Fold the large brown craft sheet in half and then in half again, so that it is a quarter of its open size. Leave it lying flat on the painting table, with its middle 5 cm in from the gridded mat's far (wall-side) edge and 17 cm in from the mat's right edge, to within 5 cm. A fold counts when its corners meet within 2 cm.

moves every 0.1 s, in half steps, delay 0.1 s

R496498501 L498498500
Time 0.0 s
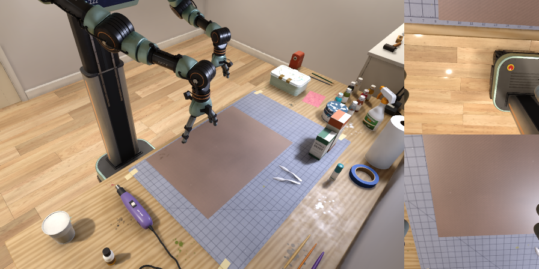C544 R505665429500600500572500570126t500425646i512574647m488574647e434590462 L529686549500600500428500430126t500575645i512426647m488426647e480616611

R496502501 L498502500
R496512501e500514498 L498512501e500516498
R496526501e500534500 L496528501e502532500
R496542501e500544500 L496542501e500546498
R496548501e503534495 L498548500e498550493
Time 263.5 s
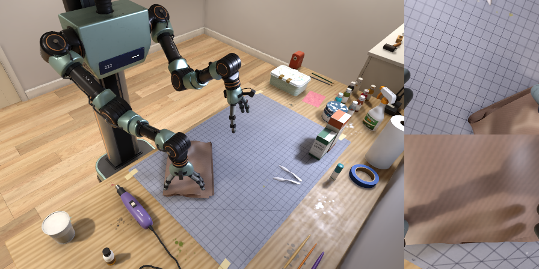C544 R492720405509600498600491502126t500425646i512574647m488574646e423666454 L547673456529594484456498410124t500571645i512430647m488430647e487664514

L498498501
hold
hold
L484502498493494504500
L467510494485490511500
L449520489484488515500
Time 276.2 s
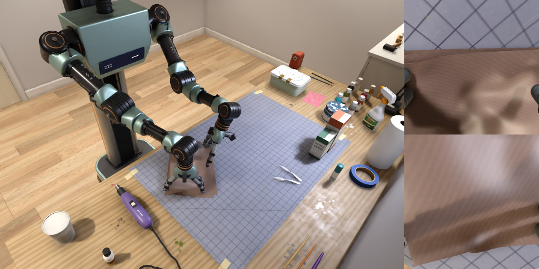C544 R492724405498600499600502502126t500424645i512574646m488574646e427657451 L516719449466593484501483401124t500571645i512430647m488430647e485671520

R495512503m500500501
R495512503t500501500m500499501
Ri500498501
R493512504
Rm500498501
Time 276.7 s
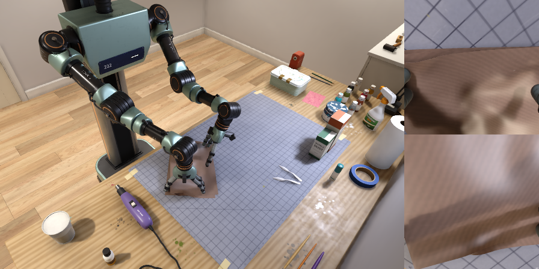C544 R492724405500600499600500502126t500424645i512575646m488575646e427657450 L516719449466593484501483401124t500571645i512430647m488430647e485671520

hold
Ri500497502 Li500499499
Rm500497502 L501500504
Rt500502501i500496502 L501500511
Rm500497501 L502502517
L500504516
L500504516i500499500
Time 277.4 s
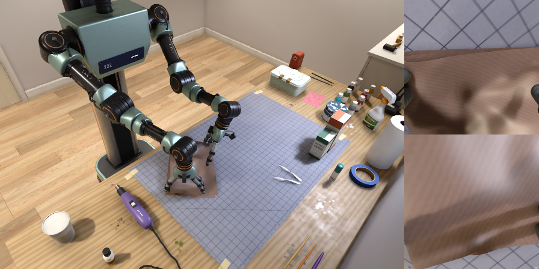C544 R492724405500600499600500502126t500424645i512575647m488575647e427657450 L516719451466593483501483402124t500571645i512430646m488430647e485673521

Rm500497501 L501504515
Rt500502501i500496501 L499504512
L499504506i500499500m500499499
hold
Rt500503501 Lm500497499
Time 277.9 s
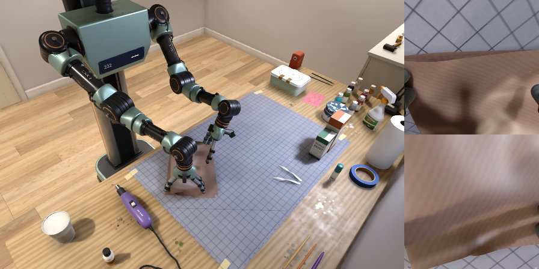C544 R492724405500600499600500502126t500424645i512575646m488574646e427657450 L516720454466593484501483401123t500571645i512429646m488432647e485675523

Lm500496499
Li500501501
Lm500495499
Ri500495502 L500502498
L501504496m500495498
Rm500496501 L500504498m500495498
Li500502500
Rm500496502 L492502498i500503500m500501500
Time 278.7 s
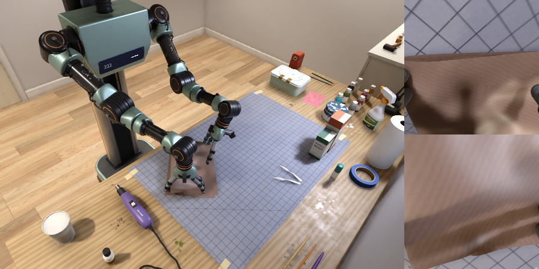C544 R492724405500600499600500502126t500425645i512575646m488575646e427657450 L516720453466593484501483401126t500571645i512428646m488428646e485674523

Ri500494503 L482502498499500504500
L469502499498500508500i500503501m500503501
L461502499497500512500m500503501
L455504499499500514500
Rt500501501 L452504501499502514500i500504502m500502501
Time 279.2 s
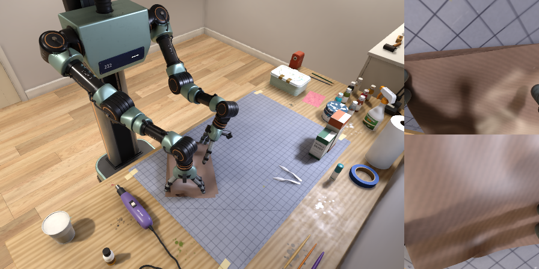C544 R492724405500600499600500503126t500426646i512574647m488574647e427657450 L511720453462591484502483401125t500571645i512428646m488429646e482676523

L451504500498502516500i500505502
Rm500495501 L451504498498500516500
L453502499498500516500
Rm500496501 L455502499498500516500
L459504500498500516500i500504502m500499500
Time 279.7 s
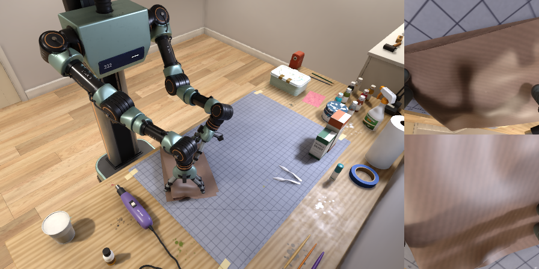C544 R492724405500600499600500503126t500425646i512574647m488573647e427657450 L500720454451586485502484401124t500571645i512430646m488431647e478678523

Ri500496501m500498501 L465504500499500514500
L475504500
Rm500498501
Rm500499501 Li500505501
hold
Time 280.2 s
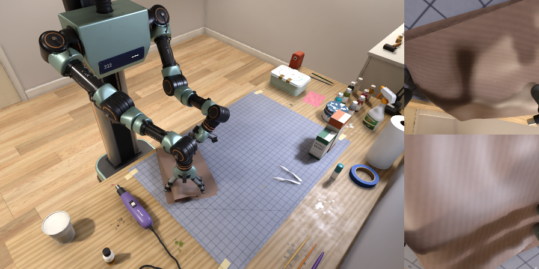C544 R492724405500600499600500503126t500425646i512574647m488573647e427657450 L493720454444581486503485401125t500571646i512429647m488429647e476679524

Li500506501
hold
Rt500501500m500499501 L497502497i500506502
R493508504e505480495 L497496497e501494502
R493494504m500500501e505468495 L497484497e501482502
R493476504i500497502m500499500e505454497 L499466498e501466502
R495454505i500498501m500499500e504448499 L500450500e502456500
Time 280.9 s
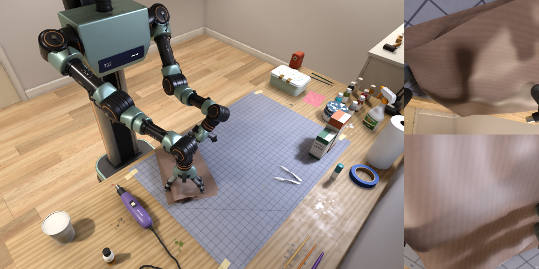C544 R492724405499600500600501502126t500426646i512571647m488573648e427656450 L492718453443581485503484401123t500571646i512432647m488429647e475678524

R495440505t500499499i500502499m500500499e504448499 L497442503i500499500e504452499
R495444505i500503499m500502499e502448499 L497446505i500496499e504452499
R495454503t500499500e503448497 L497456503e504454499
R498456501i500502499e503446495 L500458500e507452498
R498468501e503446495 L500468500e506454499
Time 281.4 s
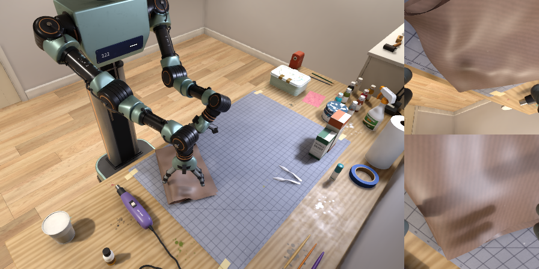C544 R491710405497600499600503502126t500425645i512574647m488574647e427644451 L492705454443581484504484401123t500571646i512431647m488429647e475667524

R498482501e503460495 L500482502e506470499
hold
hold
hold
hold
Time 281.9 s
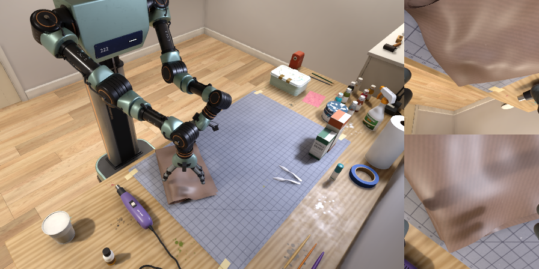C544 R491708405497600500600503502126t500425646i512574646m488574647e428637450 L492702454443581485504484401124t500571646i512431647m488429647e475661524

R490496506500510498500t500503500i500496500m500497500 L512500503502494499500
R485496509503522497500t500512500i500488500m500489500 L527506507507490496500
R483498510503526497500i500488500m500489500 L535510509510488494500
R484498508503528497500t500510499i500489499m500490499 L535510507508486492500
R483500510503528495500t500507499i500489499m500490499 L535508507508486492500
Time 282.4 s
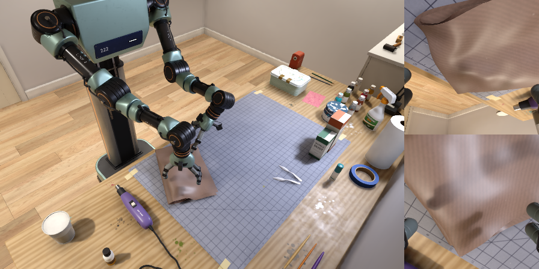C544 R489707406499600501599501487110t500436646i512562647m488563647e425642452 L498704454447583485510488401124t500571646i512431647m488429647e478660525

R484500508503528495500t500506500i500488500m500489500 L535508509508486494500
R484500508505526497500t500506500i500487500m500488500 L535508509508486494500
R484498508505526497500t500506500i500487501m500488500 L535510509510486494500
R484498508503526495500t500507500i500488500m500488500 L533510506510486492500
R484500508503526495500t500508500i500495500m500489500 L533510506508486492500
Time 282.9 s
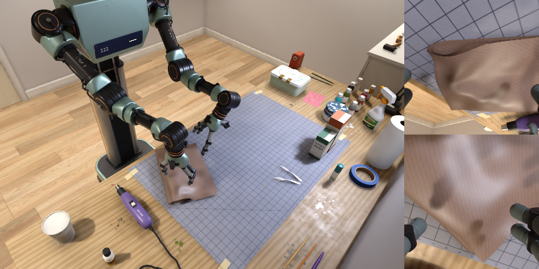C544 R486708408504600504593498463084t500445646i512545647m488547647e421650455 L508707456453587485522496403124t500571646i512431647m488429647e483659525

R484498508503528495500t500509500i500495500m500495500 L533508508508486492500
R485498511505528497500t500509500m500496500 L533506508508488494500
R485500511505528497500t500509500 L521504505
R484500508503526495500t500501500i500497500m500496500 L505500503502498499500
R484498508503526495500t500512498i500488498m500488498 L498498501
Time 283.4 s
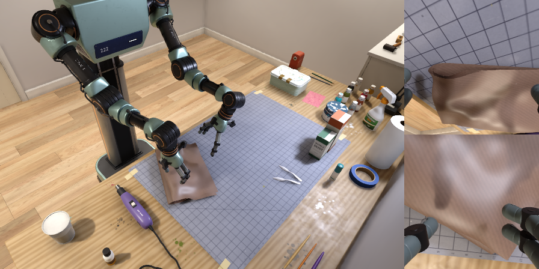C544 R482708410510599506581496441064t500457646i512539647m488539647e416656458 L516709457459590487531500405124t500571646i512431647m488429647e487656525

R484498508503526497500t500502500i500498500m500498500
R484498508505528497500t500515498i500492499m500492499
R485500509505528495500t500498501i500506501m500506501
R485500509503526495500
R485500509503526497500
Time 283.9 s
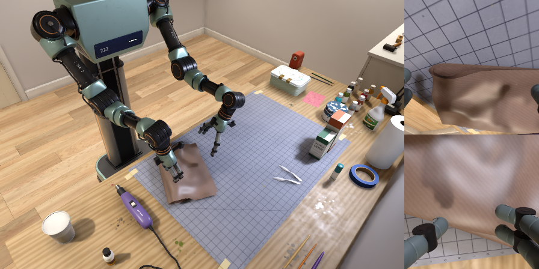C544 R479708412515599507563495423051t500466645i512533646m488533646e411661461 L516709457459590487531500405124t500571646i512431647m488429647e487656525

R484498508503526497500t500497500
R486498507503524495500
R490498506503516497500
hold
hold
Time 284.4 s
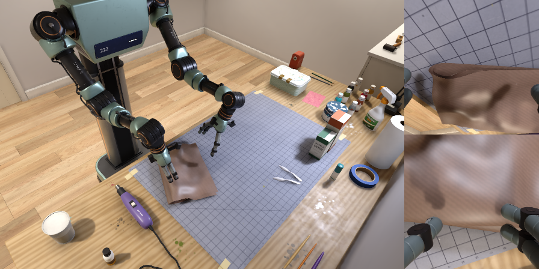C544 R476708414520598506547496412060t500461646i512538647m488538647e407665464 L516709457459590487531500405124t500571646i512431647m488429647e487656525

hold
hold
hold
R500498500
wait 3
R500514502
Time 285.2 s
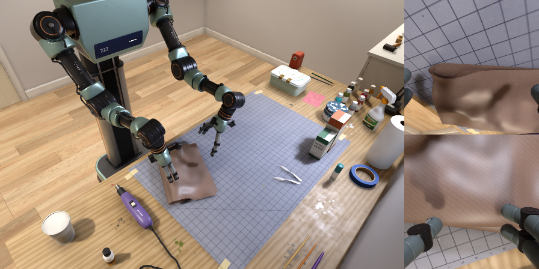C544 R476708413520598506548496412060t500461646i512538647m488538647e407665464 L516709457459590487531500405124t500571646i512431647m488429647e487656525

R500528502
R498532501
R494524501498500500500
R490522500
R488518497
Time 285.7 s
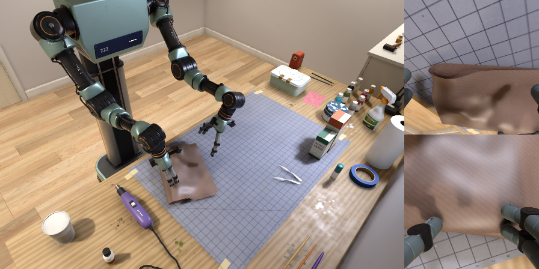C544 R476714413519598506548496412060t500461646i512538647m488538647e406666464 L516709457459590487531500405124t500571646i512431647m488429647e487656525

R488518497
R488518499
R492516500
R494514501
R496514501
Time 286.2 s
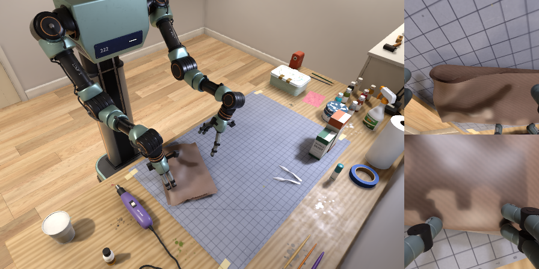C544 R474719413519598505548495412060t500461646i512538647m488538647e404667464 L516709457459590487531500405124t500571646i512431647m488429647e487656525

R498514501
R498510500
R498506500
hold
R500500502
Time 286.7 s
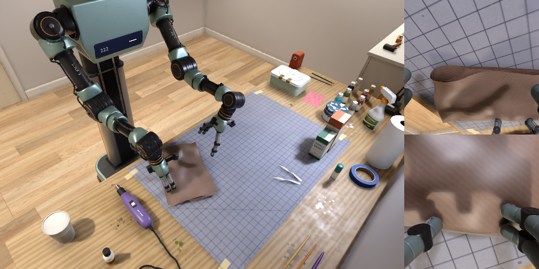C544 R473723412519598505548495412060t500461646i512538647m488538647e403667464 L516709457459590487531500405124t500571646i512431647m488429647e487656525

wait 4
R498502501
R498506501
R498508501
R498508501
R498510501t500499500
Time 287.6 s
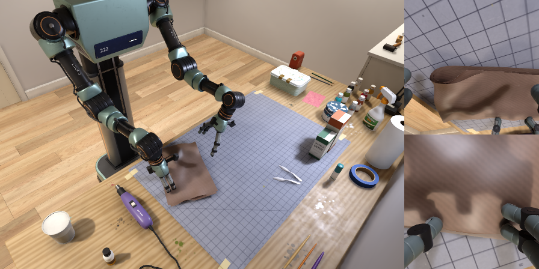C544 R473724412520598505548495412060t500461645i512538647m488538647e403667464 L516709457460591487531500405124t500571646i512431647m488429647e487656525

hold
hold
hold
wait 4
Rt500500501m500501500
hold
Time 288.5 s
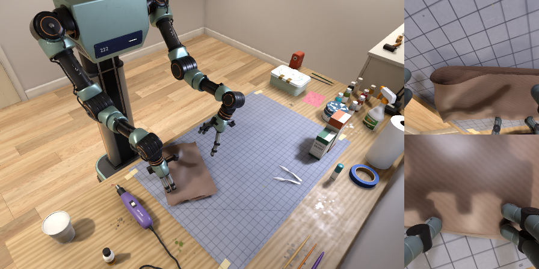C544 R473724412520598505548495412060t500461645i512538647m488538646e403667463 L516709457460591487531500405124t500571646i512431647m488429647e487656525

hold
hold
L486498482502498500500
L470498464506496499500
Rt500499501m500501501 L462496454508496500500
L462498455507498498500
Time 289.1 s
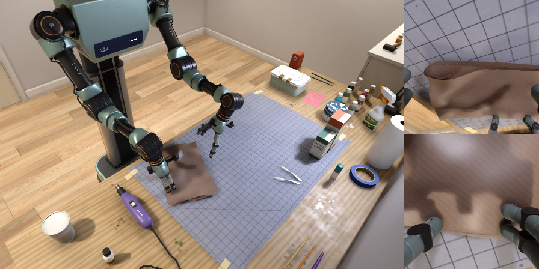C544 R473724412519598506548496412060t500461645i512538647m488538646e403667463 L513709454460591488532502405124t500571646i512431647m488429647e485654522

L460504463505498495500
L458512471504498493500
L471520485501498494500
L487522495
Rm500502500 L495524503500498500500
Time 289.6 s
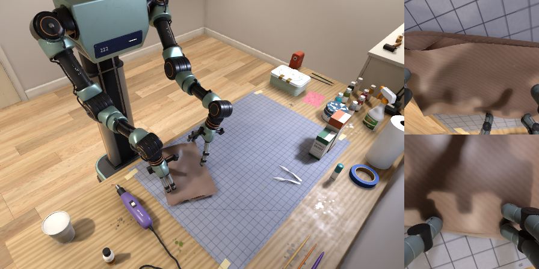C544 R473723412519598506548496412060t500461646i512538647m488538647e403667463 L503711445463593491534505406124t500571646i512431647m488429647e480651516

L498524508
L497524512
L495522513
Rt500499500 L495520511
L498520510
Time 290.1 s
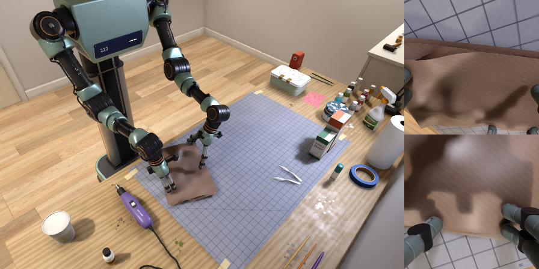C544 R473724412519598506548496412060t500461646i512538647m488538647e403667463 L502718447463593491535505407124t500571646i512431647m488429647e479653517

L498518508
L499514504
L498510501
hold
L500502502
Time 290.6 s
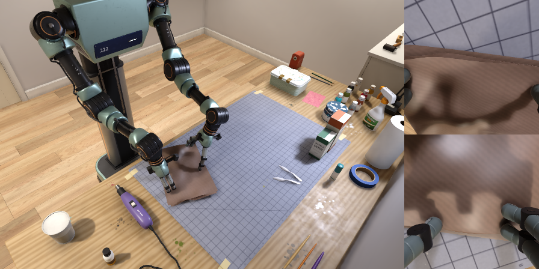C544 R473724412520598506548495412060t500461645i512538647m488538647e403667463 L502722448463593491535505407124t500571646i512430647m488429647e479654518

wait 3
Rm500502500 L500502502
L500506502i500500499
L500508502
hold
L500504500
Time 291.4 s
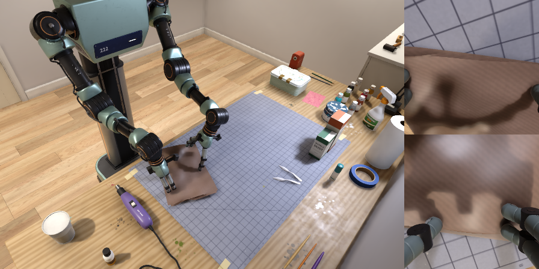C544 R473724412520598506548495412060t500461645i512538647m488538646e403667463 L502723448463593492535506407124t500571645i512429646m488429647e479654518

L500506500i500501501
Lm500501500
L500506502
hold
Lt500501500
Li500503502
hold
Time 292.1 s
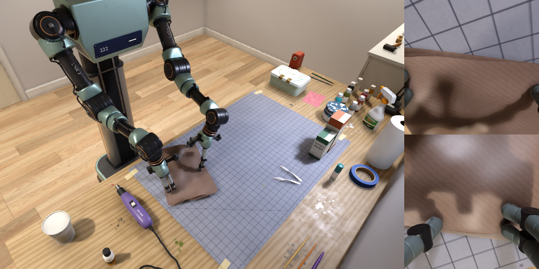C544 R473724412520598506548495412060t500461645i512538647m488538646e404667463 L502723448463593491535505407124t500570646i512429646m488430647e479654518

R498500501t500498501
R498488500m500501501 Li500503501
R498470501501500496500 Lt500502499i500504501
R499454506502500490500m500499500
R492454525506502483500t500501500
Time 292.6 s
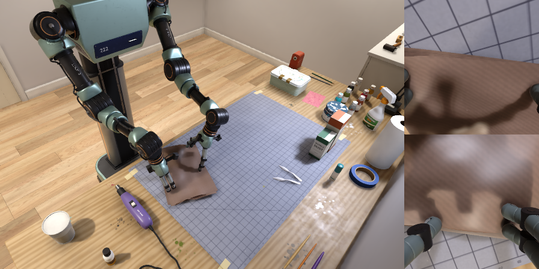C544 R473721413520598506548495412062t500460646i512538647m488540647e403667464 L502723448463593491535504406123t500570646i512428646m488430647e479654518

R484466548508502475500
R477482568510502469500t500501499 Li500505502
R472492580512504468500
R471496584512502470500 Lt500502500
R472500580511500472500 Li500505501
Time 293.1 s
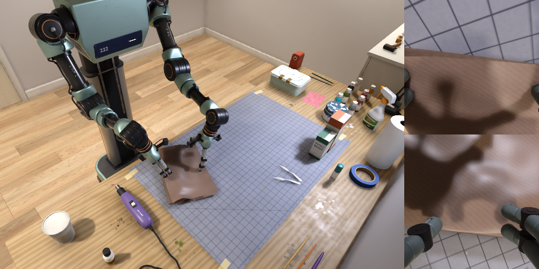C544 R469713426542590512544491411061t500461646i512538647m488538647e390675475 L502724448463593491535505406124t500571645i512429647m488430647e479654518

R477502567510500476500 Li500505501
R485506546506500485500 Li500505501
R491506527504500493500
R497502512
R500500502500500498500 Lt500500499
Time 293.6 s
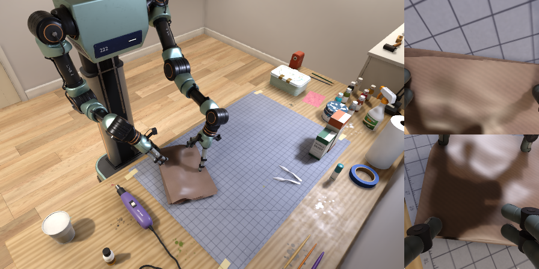C544 R464714441557581517542489410061t500461645i512538647m488538647e377679488 L502724448463593491535505406125t500572645i512430646m488430647e479654518

Lt500499500
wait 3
Lt500499501
R500500502
hold
hold
R500502500
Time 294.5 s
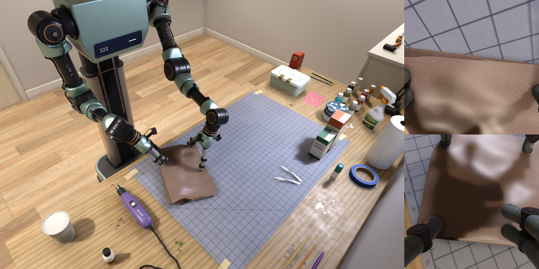C544 R464714441557580517542489410061t500461645i512538647m488538647e377679488 L502724448464593491535505406124t500572645i512430646m488430647e479654518

R500512502500500502500
R498522501499500504500 Lt500498501i500505502
R495524503499500506500
R495524503 Lt500498500
R495524505499500504500
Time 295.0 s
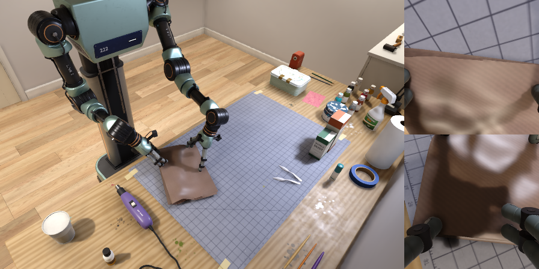C544 R464718441555582517542490410061t500461645i512538647m488538647e377679489 L502724448464593491535504406124t500571646i512430647m488430647e479654518

R494522507497500505500
R494516507497500505500
R495514505499500504500
R497512503 Lt500498501
R498510501500500502500
